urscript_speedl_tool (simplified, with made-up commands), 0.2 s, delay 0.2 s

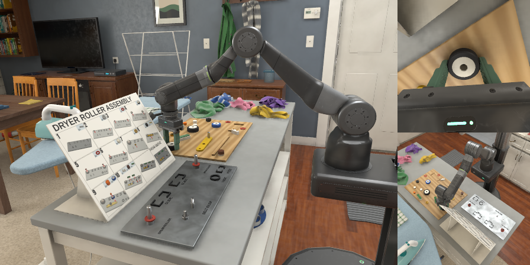R -130 458 1171, 0 100 0, -68 0 73, 56. Base. Camera 484, -1 33 94, 100 4 0

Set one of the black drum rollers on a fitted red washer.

speedl(in_tool([0.001, 0.001, -0.067, 0.00, 0.00, 0.00]), a=5)
rq_move(148)
set_base([0.000, 0.000, 0.00])
